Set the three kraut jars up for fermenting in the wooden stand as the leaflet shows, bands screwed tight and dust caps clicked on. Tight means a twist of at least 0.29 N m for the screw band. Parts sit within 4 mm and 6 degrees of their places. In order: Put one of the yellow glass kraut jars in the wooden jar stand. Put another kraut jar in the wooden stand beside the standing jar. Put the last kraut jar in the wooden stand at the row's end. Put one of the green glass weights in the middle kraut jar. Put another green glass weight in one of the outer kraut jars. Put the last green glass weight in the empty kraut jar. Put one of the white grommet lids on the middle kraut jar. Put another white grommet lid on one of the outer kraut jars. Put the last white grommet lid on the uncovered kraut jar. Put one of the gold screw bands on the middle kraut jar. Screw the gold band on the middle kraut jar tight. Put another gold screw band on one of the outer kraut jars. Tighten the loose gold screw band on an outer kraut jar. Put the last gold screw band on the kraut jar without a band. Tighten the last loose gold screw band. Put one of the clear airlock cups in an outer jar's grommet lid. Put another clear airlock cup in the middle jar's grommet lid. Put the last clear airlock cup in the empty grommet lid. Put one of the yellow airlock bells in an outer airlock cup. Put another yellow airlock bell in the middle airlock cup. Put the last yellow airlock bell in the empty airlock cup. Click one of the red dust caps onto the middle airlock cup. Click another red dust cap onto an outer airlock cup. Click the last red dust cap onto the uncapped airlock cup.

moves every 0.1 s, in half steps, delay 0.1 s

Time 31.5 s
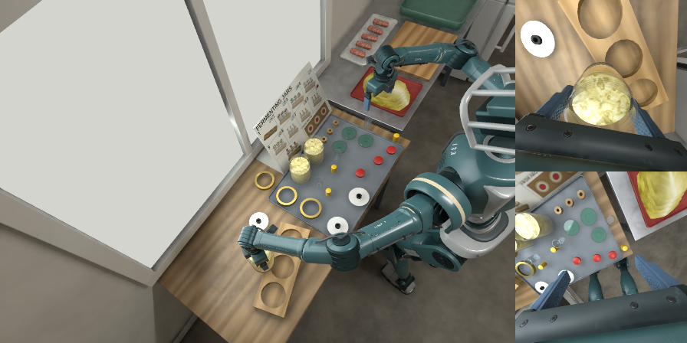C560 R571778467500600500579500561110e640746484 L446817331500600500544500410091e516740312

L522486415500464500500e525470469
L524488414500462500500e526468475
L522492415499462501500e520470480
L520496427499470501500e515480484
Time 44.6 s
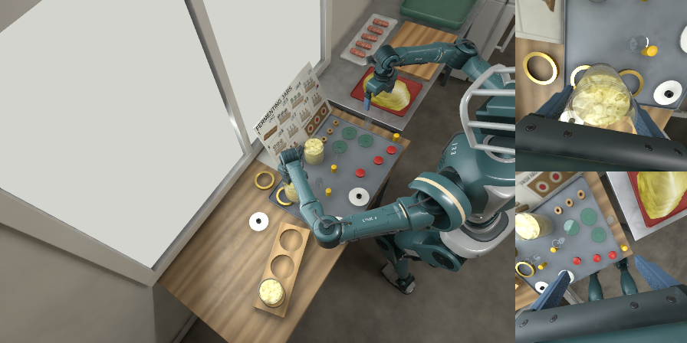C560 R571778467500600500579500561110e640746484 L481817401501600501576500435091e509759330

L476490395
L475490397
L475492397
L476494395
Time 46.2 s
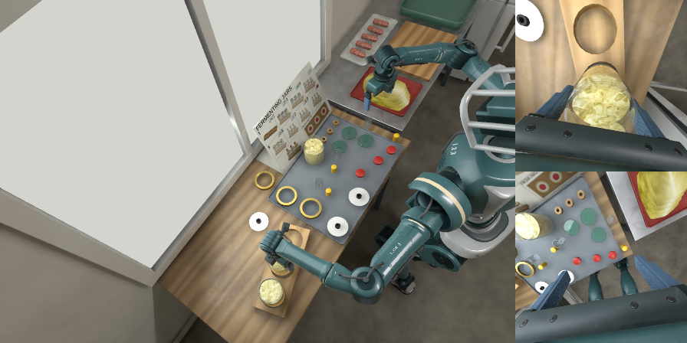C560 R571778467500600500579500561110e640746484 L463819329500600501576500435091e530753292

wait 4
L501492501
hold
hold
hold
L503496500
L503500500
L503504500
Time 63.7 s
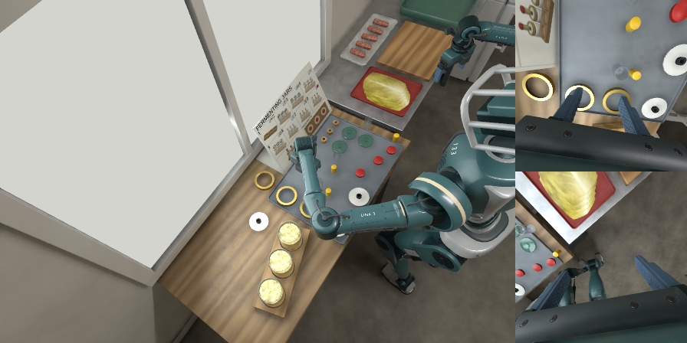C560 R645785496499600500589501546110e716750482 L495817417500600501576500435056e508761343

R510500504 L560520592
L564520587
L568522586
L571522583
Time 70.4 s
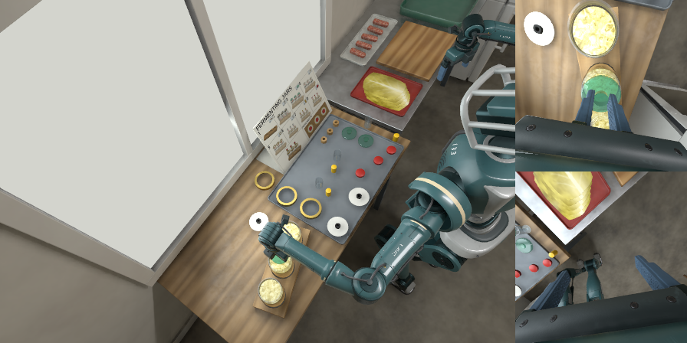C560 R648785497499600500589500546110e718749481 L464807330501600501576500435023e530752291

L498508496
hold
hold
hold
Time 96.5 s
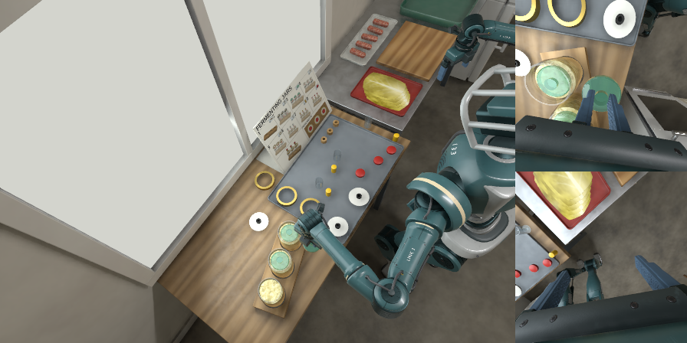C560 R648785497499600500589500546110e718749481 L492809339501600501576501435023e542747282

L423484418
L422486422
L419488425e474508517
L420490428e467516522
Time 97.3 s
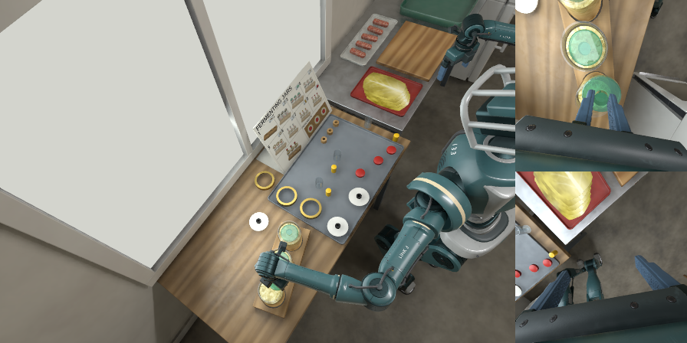C560 R648785497499600500589500546110e718749481 L459805307501600502576501435023e534750288

L476514481
L488514492
hold
hold
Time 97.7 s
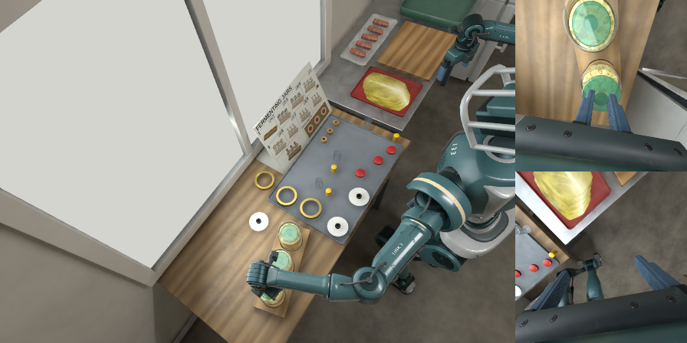C560 R648785497499600500589500546110e718749481 L453808302500600501576501435023e530751291

L500500500
hold
hold
L500506500497498500500
L500514500
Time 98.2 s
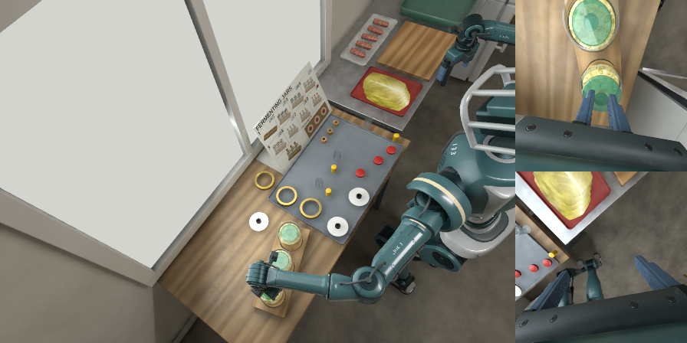C560 R648785497499600500589500546110e718749481 L453809302500600501576501435023e530751291

L499516501499500501500
L500512503499502501500
L501512501499500501500
L500512500
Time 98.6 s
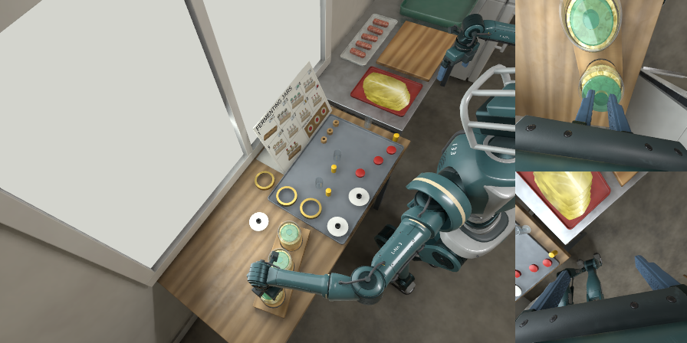C560 R648785497499600500589500546110e718749481 L453812302499600499576500435023e530751291

L500516500
L500520500
L500522500
L500520500
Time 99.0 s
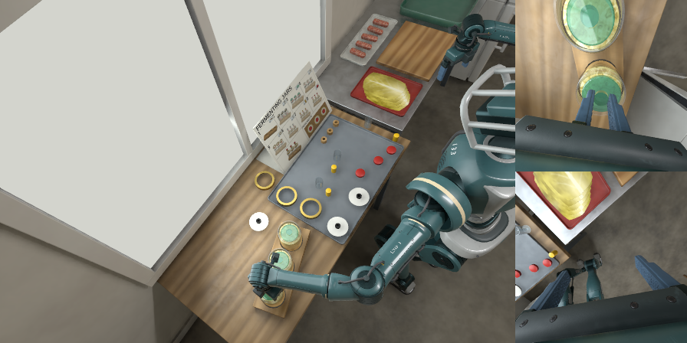C560 R648785497499600500589500546110e718749481 L453816302499600499576500435023e530751292

L500518500
L500514500
L499510501
hold
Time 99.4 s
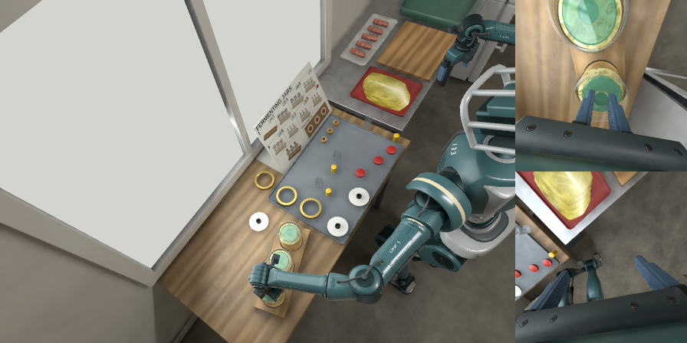C560 R648785497499600500589500546110e718749481 L453819302499600499576500435023e529751292

L500506500
hold
hold
L500500500500500500500
hold
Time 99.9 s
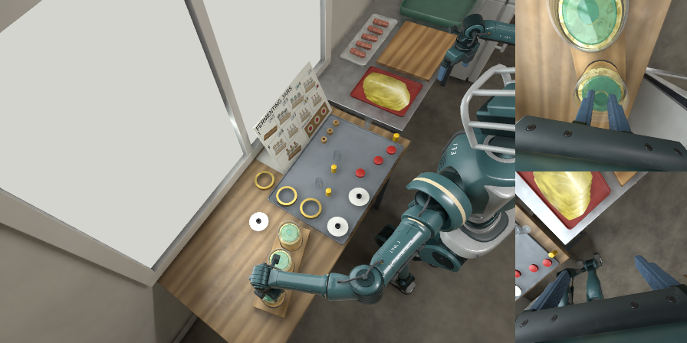C560 R648785497499600500589500546110e718749481 L453819302498600500576501435023e529751292

hold
hold
L500502500499500499515
L499502501499500499513
L500504503
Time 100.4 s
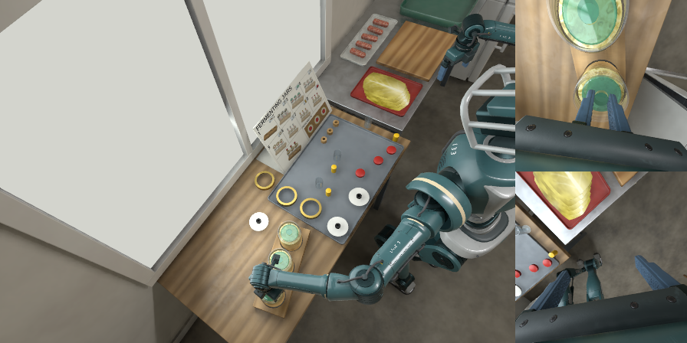C560 R648785497499600500589500546110e718749481 L453819302499600499576500435027e529751292

hold
hold
hold
L500482500
L503462503
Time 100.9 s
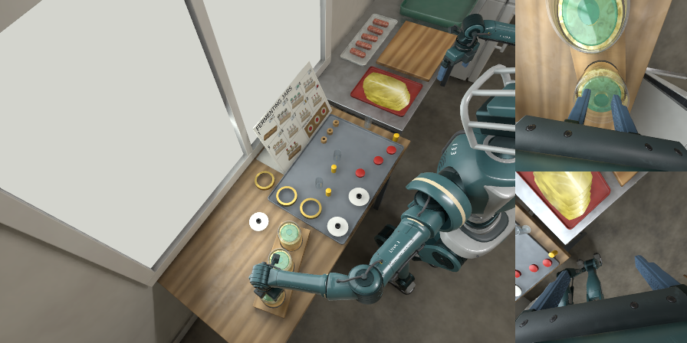C560 R648785497499600500589500546110e718749481 L453820302499600499576500435036e529751292

L518448516
L534448534500502500506
L555462552
L569480567
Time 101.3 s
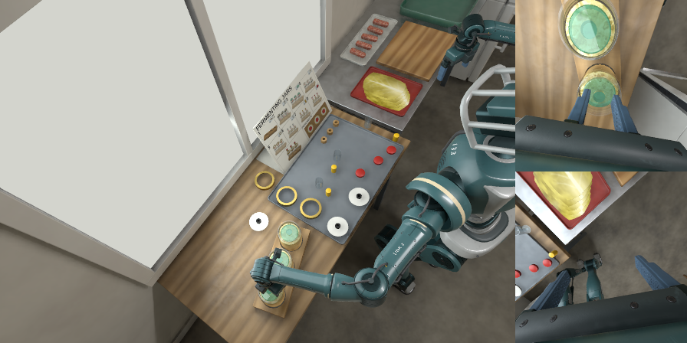C560 R648785497499600500589500546110e718749481 L457810306499600499576500435040e533749289

L576498574e534492474
L578510575e525498482
L579518576503498497500
L578522575
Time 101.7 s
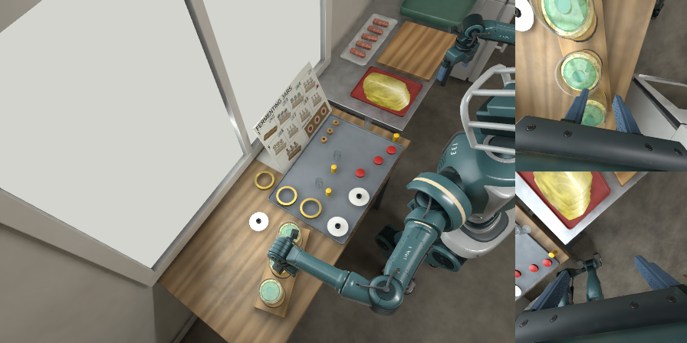C560 R648785497499600500589500546110e718749481 L472809320498600499576500435042e540747283

L578524575501500499504
L578526575501500499500
L578530575e493504505
L578534575e486512506
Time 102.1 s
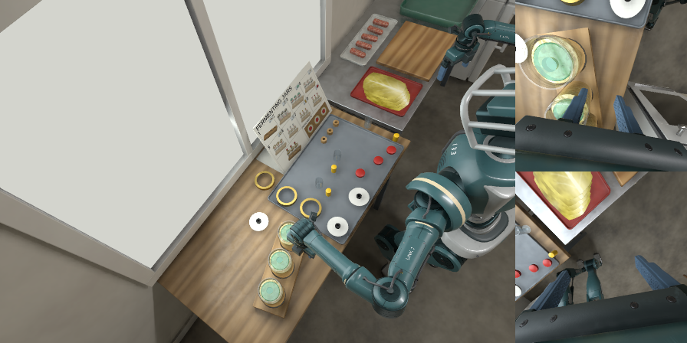C560 R648785497499600500589500546110e718749481 L488813336499600499576500435046e541745282

L576536574
L573536574
L573542571501500499503
L570546568
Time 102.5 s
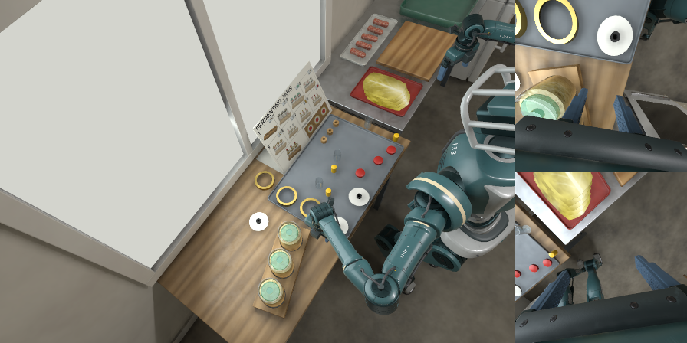C560 R648785497499600500589500546110e718749481 L505821351499600500576500435046e536747286

L564552560501500499497
L555556552
L539550538501500499500
L521542522
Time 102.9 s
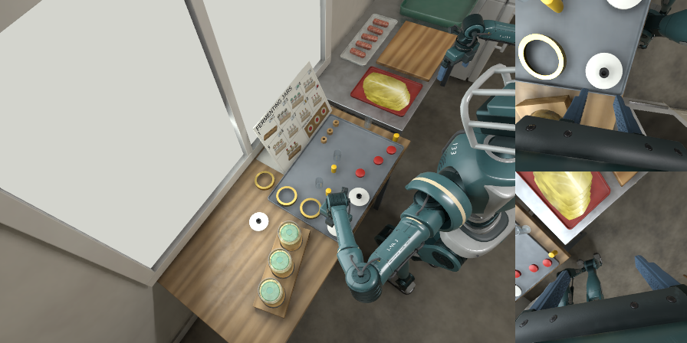C560 R648785497499600500589500546110e718749481 L518832364500600500576500435044e527751295

L508530510
L502520504
hold
L500502500
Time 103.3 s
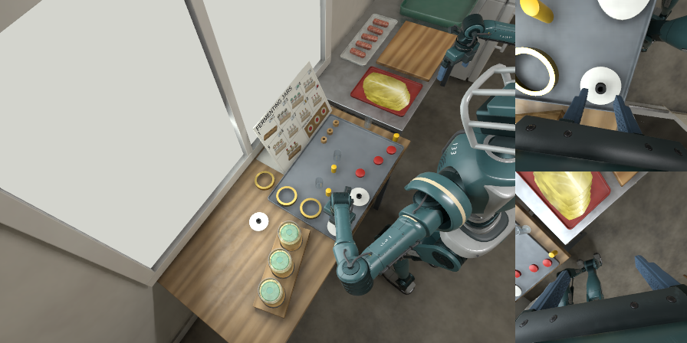C560 R648785497499600500589500546110e718749481 L521839367500600501576500435044e523754299

hold
hold
L500512500
L501524501
L501532501
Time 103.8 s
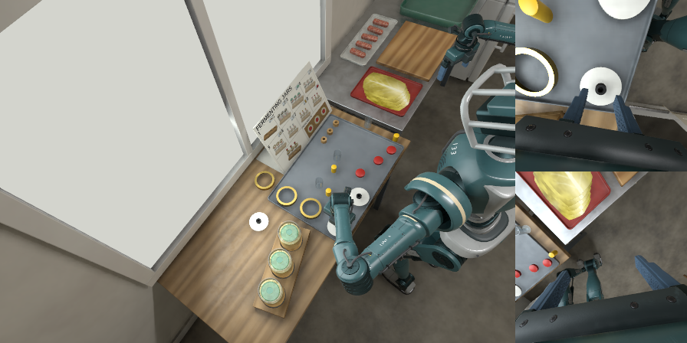C560 R648785497499600500589500546110e718749481 L521840367500600501576500435044e523754299

L500532500
L500526500
L500520500500500500469
L500512500
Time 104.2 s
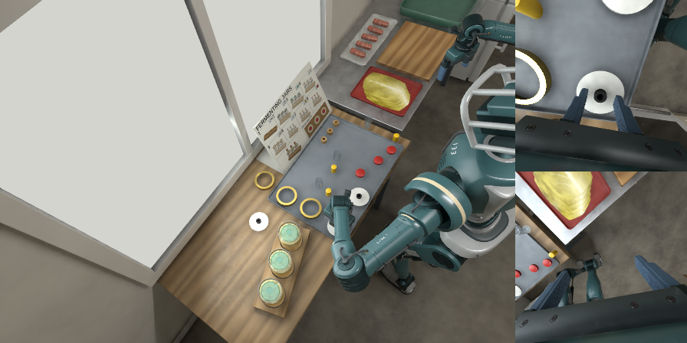C560 R648785497499600500589500546110e718749481 L521846368500600501576500435044e521756302

L500506500
hold
L500502500
hold
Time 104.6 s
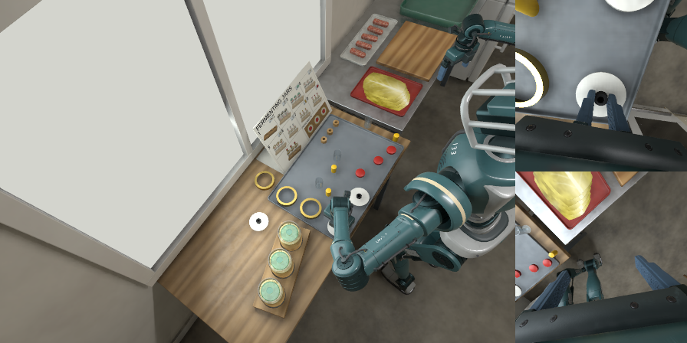C560 R648785497499600500589500546110e718749481 L521848368500600501576500435021e521757302

hold
hold
L500502500500500500490
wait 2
L498482496
L494462489
L486440468
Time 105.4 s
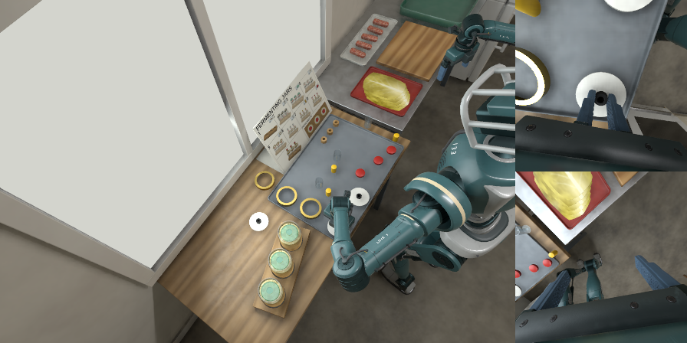C560 R648785497499600500589500546110e718749481 L521845367500600501576500435020e521756301

L477430447e555464436
L468426434
L459430426
L449436425
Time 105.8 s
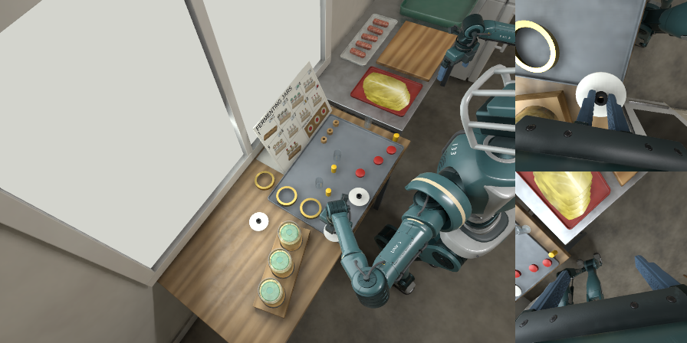C560 R648785497499600500589500546110e718749481 L515831356500600501576501435020e532749290

L441442425
L432446429
L424448435
L416448444e508504494
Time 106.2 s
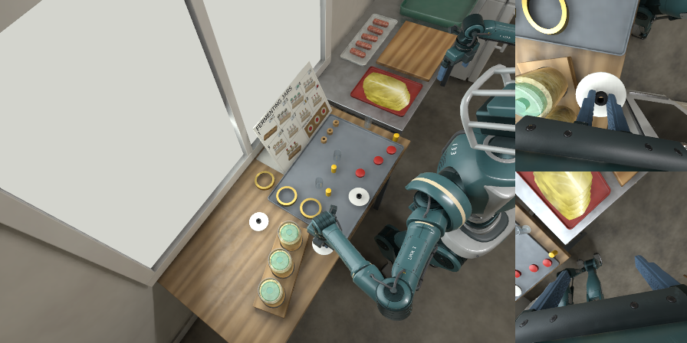C560 R648785497499600500589500546110e718749481 L502819341501600501576500435020e544743281

L412450451e492512503
L407454463
L403460470
L403468480
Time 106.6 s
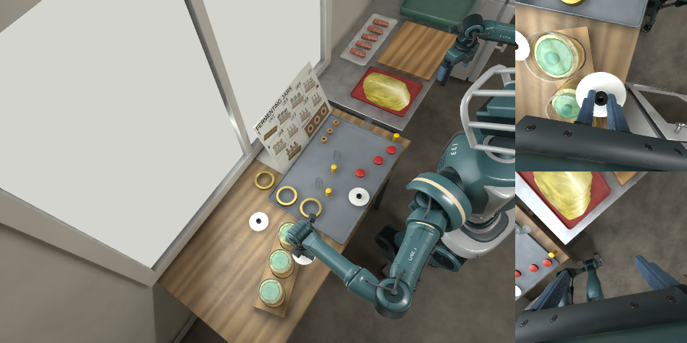C560 R648785497499600500589500546110e718749481 L483808331501600501576500435020e543745282

L406480485
L425494494
L446508497
L470514500
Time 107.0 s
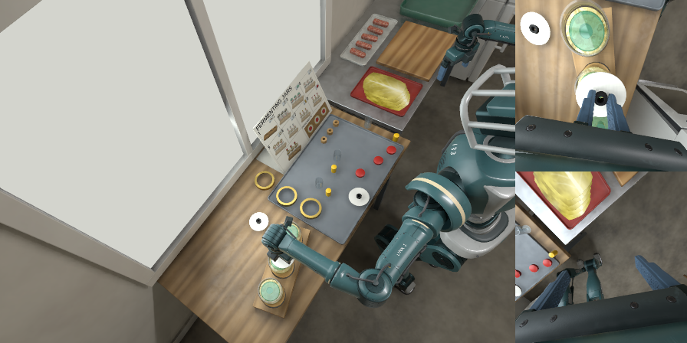C560 R648785497499600500589500546110e718749481 L466805329501600501576500435020e533748289

L486516501
hold
hold
hold
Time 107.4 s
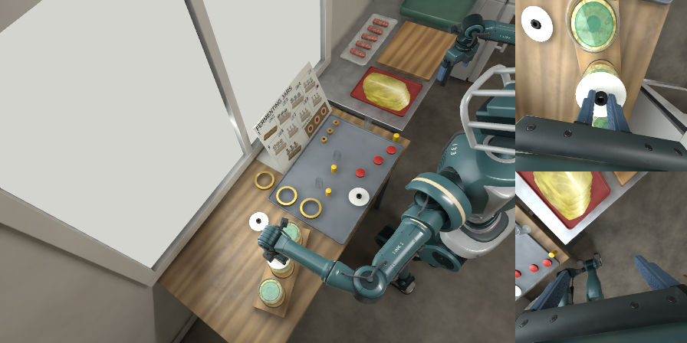C560 R648785497499600500589500546110e718749481 L463807329500600501576500435020e530749291

L500510500
L500522500
L500524500
L499518501
L501514501
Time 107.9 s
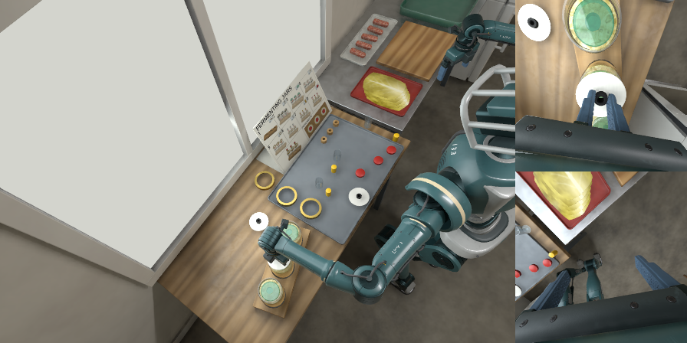C560 R648785497499600500589500546110e718749481 L463810329500600501576500435020e530749291

L501510501
L500506500
L500506500
L500506500
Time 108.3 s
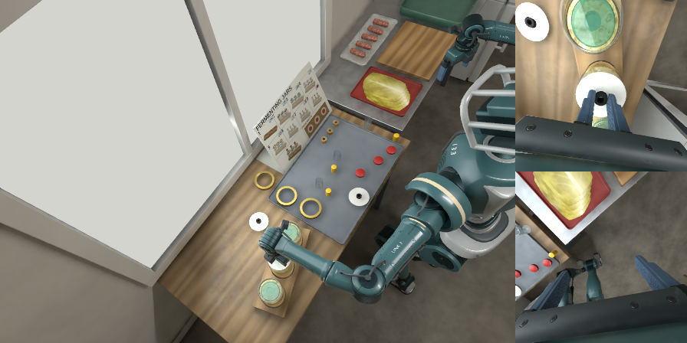C560 R648785497499600500589500546110e718749481 L463813329500600501576500435020e530749292

L500508500
L500508500
L500506500
hold
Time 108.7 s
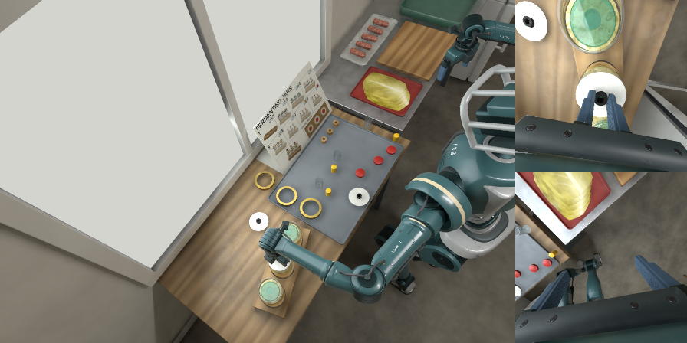C560 R648785497499600500589500546110e718749481 L463814329500600501576500435020e530749292

L500502500
hold
hold
L500502500500500500515
L500500500500500500514
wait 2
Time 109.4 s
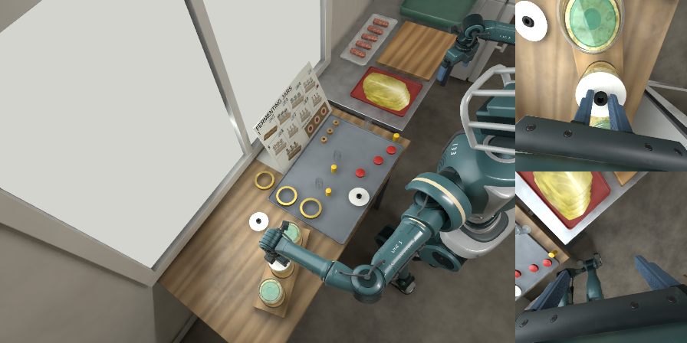C560 R648785497499600500589500546110e718749481 L463815329500600501576500435030e530749292

hold
hold
hold
L506482505
L516468515500500500504
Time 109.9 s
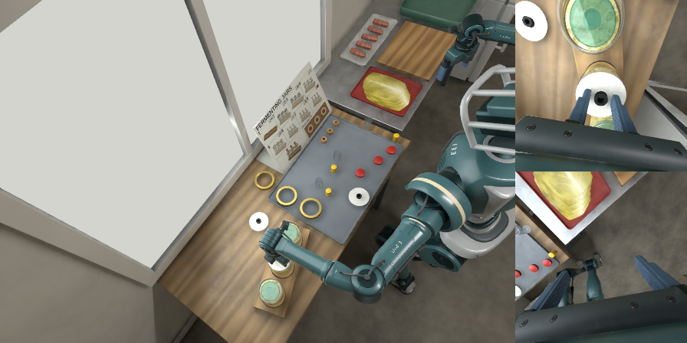C560 R648785497499600500589500546110e718749481 L463814329500600501576500435034e530749292

L540466533
L564474555500500500503e518498483
L579490568
L586504575501500499505
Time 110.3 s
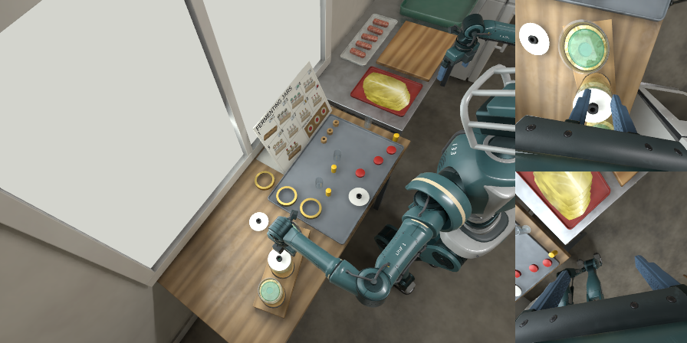C560 R648785497499600500589500546110e718749481 L473808337500600501576501435034e532748289

L589514575
L588518573500500500504
L586524572
L586528572
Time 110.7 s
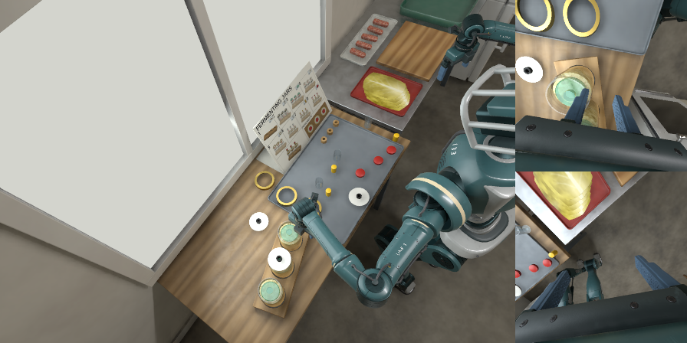C560 R648785497499600500589500546110e718749481 L492811353500600500576501435041e533747289

L586530572
L585530573
L583530572
L583532572501500499505
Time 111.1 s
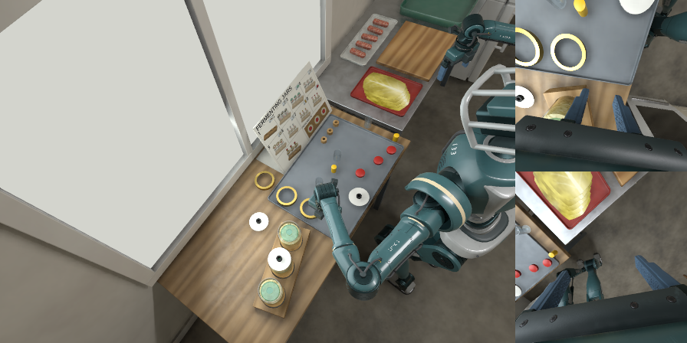C560 R648785497499600500589500546110e718749481 L510817368500600500576501435041e527750294

L585532573
L585534573
L585536573e452546589
L583540569e460550598
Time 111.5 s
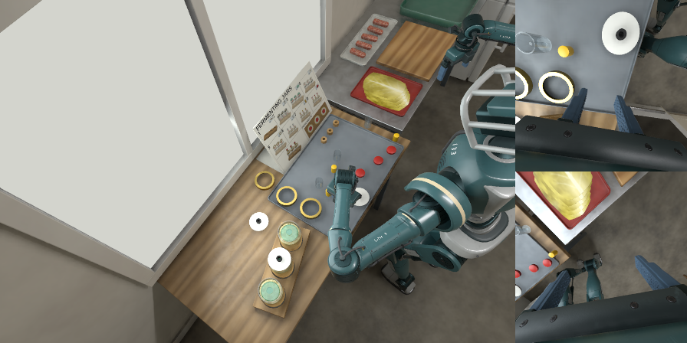C560 R648785497499600500589500546110e718749481 L528824383500600501576500435046e517759308

L579542568e469556601
L571548561e480556597
L552542547501500499503
L533536529
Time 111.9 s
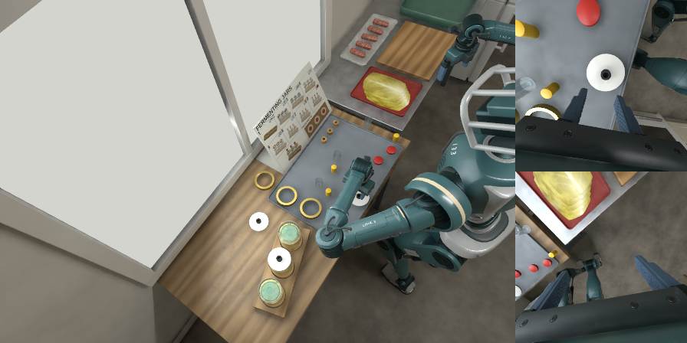C560 R648785497499600500589500546110e718749481 L543834396500600501576500435046e511770329

L518528513
L509520505500500500494
hold
L500502500
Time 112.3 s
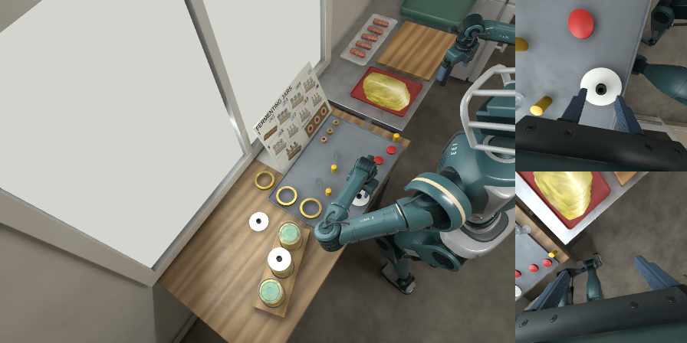C560 R648785497499600500589500546110e718749481 L547839399501600501576500435044e511775335

hold
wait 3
L500512500
L500524500
L501532499
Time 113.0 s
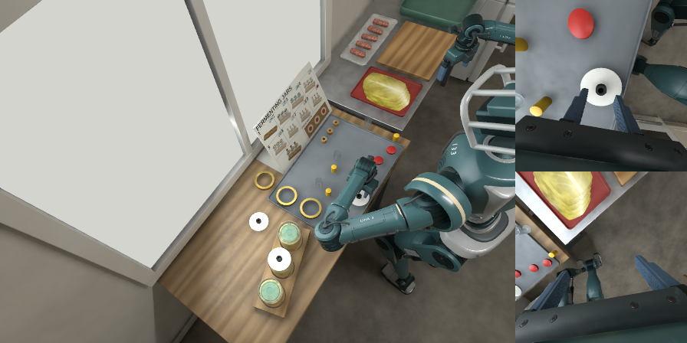C560 R648785497499600500589500546110e718749481 L547840399500600501576500435043e511775336

L501532499
L499526499
L499520499500500500469
L500512500
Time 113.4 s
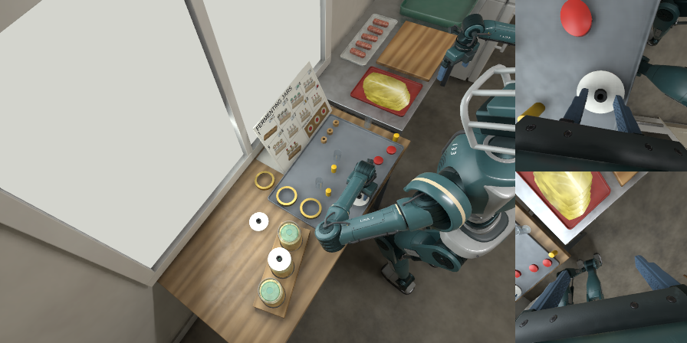C560 R648785497499600500589500546110e718749481 L547846399500600501576500435043e511778336

L500508500
hold
hold
hold
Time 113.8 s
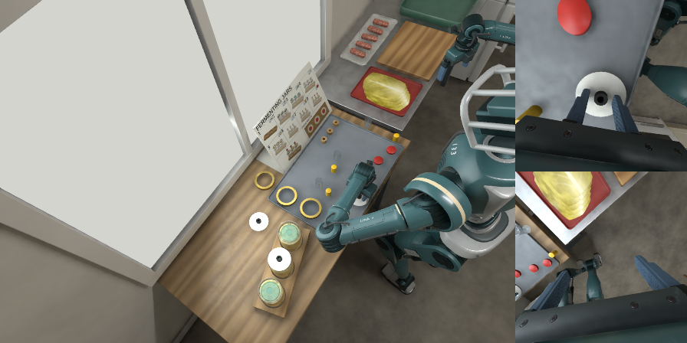C560 R648785497499600500589500546110e718749481 L547848399501600501576500435034e512778336

hold
hold
hold
L496482499
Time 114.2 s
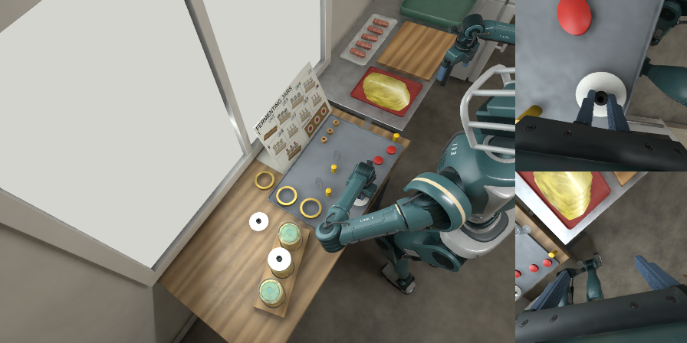C560 R648785497499600500589500546110e718749481 L547848399501600501576500435021e512778336

L491462495
L474442484
L455432473
L437430462
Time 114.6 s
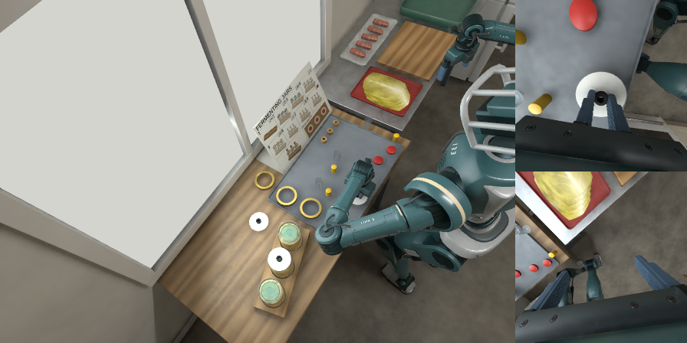C560 R648785497499600500589500546110e718749481 L543839397500600501576500435021e511774332

L427436456
L421444450
L418450451
L414454449
